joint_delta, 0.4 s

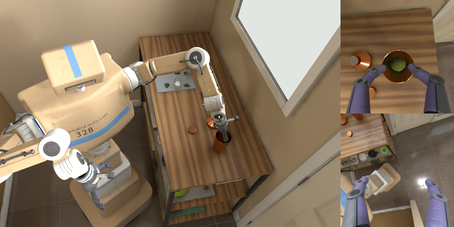R joints 134 23 -93 91 -84 40 -148, 386 -127 1271, 11 28 -95, 70 -71 -13, 126, tips 0 -74 146, 0 74 147. L joints -48 138 21 94 -53 6 -79, 440 524 1033, 19 30 -93, 85 -52 0, 48, tips 0 33 146, 0 -32 146. Torso joints 579. Base. Camera 748 -218 2182, -41 42 -81, 65 76 7

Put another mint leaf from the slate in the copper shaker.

R500500501501500500501500 L549471480545484488494501t500500500i500499500 B500500500
